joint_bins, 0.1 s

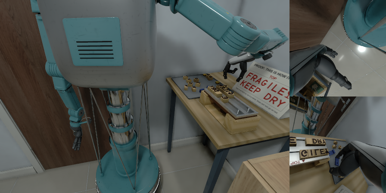R joints -49 39 61 83 98 -94 -105, 86 -581 936, 0 0 -100, 57 82 0, 25, tips 15 19 124, 15 75 126, 6 43 74. L joints -10 5 -9 24 -6 -32 28, -74 279 542, -82 -3 -57, -54 -29 79, 96, tips 15 12 123, 21 -106 124, 4 -106 125. Torso joints 417. Base. Camera -648 -204 1268, 85 8 -52, 8 -100 -3

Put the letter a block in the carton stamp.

130 126 129 131 125 135 141 67 128 128 128 128 128 128 128 128 128 128 128 128 128 128 128 128 255 128 128 128 128 128 128 128 128 128 128 128 128 128
